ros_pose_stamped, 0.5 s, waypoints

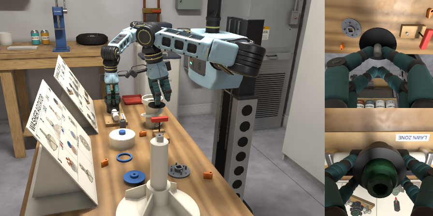R 496 -120 86, 0 0 -100, 0 100 0, 63, tips 20 -38 131, 19 41 131, -19 40 131, -19 -37 131. L 372 319 230, -21 0 -98, 0 -100 0, 7, tips 19 9 130, 19 -14 131, -19 -7 130, -19 4 130. Base. Camera 636 1230 568, -26 -89 -37, -96 27 2
right_pose: {position: {x: 0.4959, y: -0.1202, z: 0.0865}, orientation: {x: 0.001, y: -1.000, z: -0.001, w: 0.000}}
right_gripper: {position: 0.0628}
right_thumb: {thumb_x: 0.0195, thumb_y: -0.0382, thumb_z: 0.1307}
right_index: {index_x: 0.0186, index_y: 0.0408, index_z: 0.1309}
right_middle: {middle_x: -0.0186, middle_y: 0.0397, middle_z: 0.1312}
right_ring: {ring_x: -0.0186, ring_y: -0.0375, ring_z: 0.1312}
left_pose: {position: {x: 0.3721, y: 0.3191, z: 0.2303}, orientation: {x: -0.995, y: -0.001, z: 0.104, w: 0.001}}
left_gripper: {position: 0.0070}
left_thumb: {thumb_x: 0.0186, thumb_y: 0.0095, thumb_z: 0.1304}
left_index: {index_x: 0.0186, index_y: -0.0137, index_z: 0.1308}
left_middle: {middle_x: -0.0186, middle_y: -0.0074, middle_z: 0.1303}
left_ring: {ring_x: -0.0186, ring_y: 0.0043, ring_z: 0.1304}
base: {forward: 0.0000, left: 0.0000, turn_left: 0.000}

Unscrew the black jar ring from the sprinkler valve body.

right_pose: {position: {x: 0.4955, y: -0.1196, z: 0.0859}, orientation: {x: 0.053, y: -0.999, z: 0.004, w: 0.001}}
right_gripper: {position: 0.0480}
right_thumb: {thumb_x: 0.0189, thumb_y: -0.0059, thumb_z: 0.1214}
right_index: {index_x: 0.0186, index_y: -0.0088, index_z: 0.1129}
right_middle: {middle_x: -0.0186, middle_y: -0.0098, middle_z: 0.1123}
right_ring: {ring_x: -0.0186, ring_y: 0.0103, ring_z: 0.1123}
left_pose: {position: {x: 0.3721, y: 0.3194, z: 0.2302}, orientation: {x: -0.995, y: -0.001, z: 0.104, w: 0.001}}
left_gripper: {position: 0.0000}
left_thumb: {thumb_x: 0.0186, thumb_y: 0.0034, thumb_z: 0.1281}
left_index: {index_x: 0.0186, index_y: -0.0038, index_z: 0.1269}
left_middle: {middle_x: -0.0186, middle_y: 0.0014, middle_z: 0.1262}
left_ring: {ring_x: -0.0186, ring_y: -0.0041, ring_z: 0.1261}
base: {forward: 0.0000, left: 0.0001, turn_left: 0.000}
